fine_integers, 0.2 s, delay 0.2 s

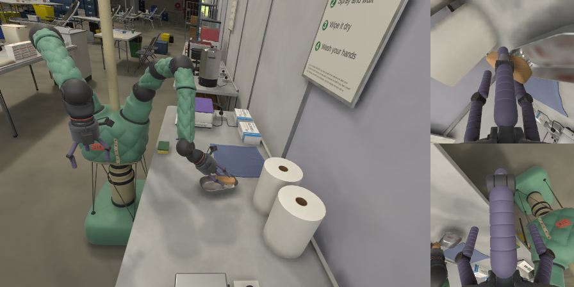R 571 104 261, 0 0 -100, 0 -100 0, 102. L 467 614 119, -4 75 -66, -4 -66 -75, 42. Camera 1212 427 759, -84 14 -52, 8 99 14
57081,10365,26076,31397,16,-38,10194,46747,61383,11880,-22867,293,654,4236

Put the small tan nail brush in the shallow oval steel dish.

57086,10380,26076,31409,15,-17,10197,40176,60536,9670,-23086,-1883,1624,3217
